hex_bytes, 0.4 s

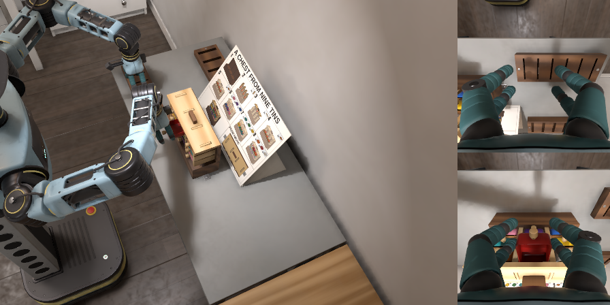R -125 1187 772, 18 98 8, -42 0 91, 44, tips 19 -30 131, 19 30 131, -19 33 131, -19 -34 131. L -247 1201 996, 0 100 0, -42 0 91, 59, tips 19 38 131, 19 -38 131, -19 -38 131, -19 38 131. Base. Camera 1352, 7 86 51, 100 -8 0

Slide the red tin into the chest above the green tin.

6E87FD8557FD7D58009918008008008008008008007E67F380081A7F3800800800800800800785800800800800800800800800800800800800800800800
